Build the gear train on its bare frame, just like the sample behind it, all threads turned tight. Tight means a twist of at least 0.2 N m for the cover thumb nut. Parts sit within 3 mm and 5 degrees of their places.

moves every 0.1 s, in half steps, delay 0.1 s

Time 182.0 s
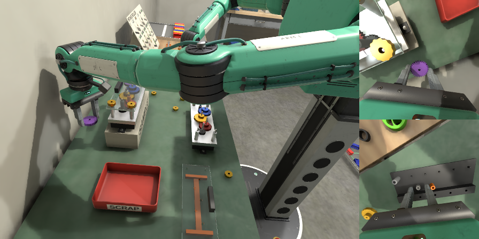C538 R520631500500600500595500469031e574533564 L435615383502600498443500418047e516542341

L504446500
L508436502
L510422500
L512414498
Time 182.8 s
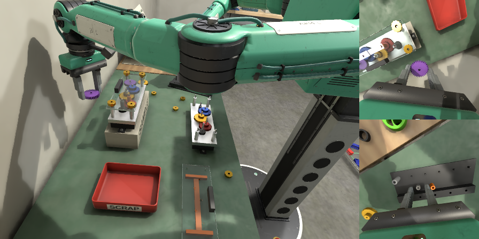C538 R520631500500600500595500469031e574533564 L441589385501600499441500419047e516530331

L579492528500516498500e507504468
L581500530500518498500e507506474
L585502532500518498500e507508478
L587500531500518498500e507506480
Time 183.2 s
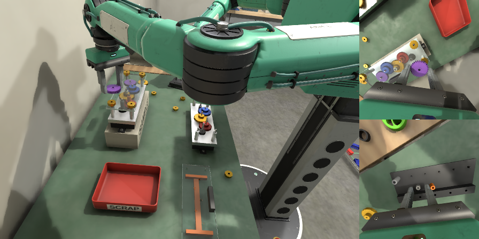C538 R520631500500600500595500469031e574533564 L457587392501600498432499427047e517530322

L591500531500518500500
L591502529500518500500
L591506531502518498500
L589512533502516498500
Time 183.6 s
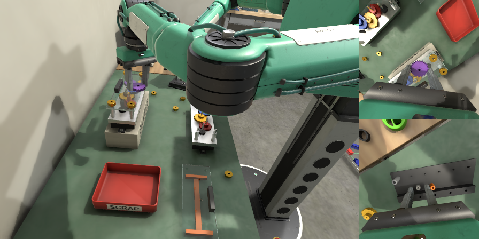C538 R520631500500600500595500469031e573533564 L476588399500600498423499437047e519531317

L585518536500516498500e498512510
L581520536500516498500e496510516
L579522538500514498500
L581524540500514498500
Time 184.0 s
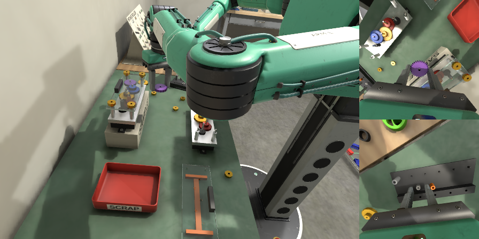C538 R520631500500600500595500469031e573533564 L493592407501600498416500446047e519533318

L579526540500514500500
L577526540500516500500
L577526540500516498500
L579526540500514498500
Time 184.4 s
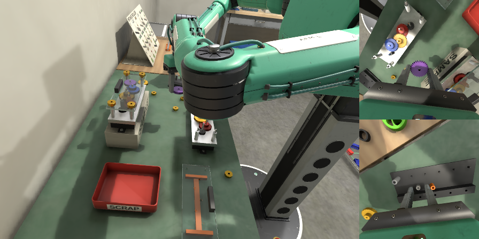C538 R520631500500600500595500469031e573533563 L510597416501600497410500456047e518538324

L579526538500514500500e495518540
L579526536500514500500e495518542
L569524532502512498500e499520540
L559526526502512498500
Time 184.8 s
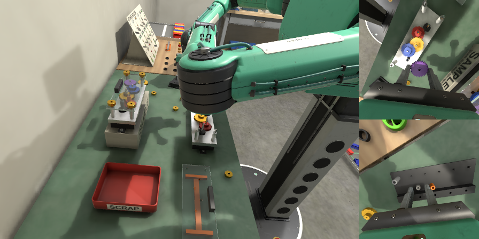C538 R520631500500600500595500469031e573533564 L526603425501600497406500465047e517542333

L539530519
L524534509500502500500
L512530504
L508522502
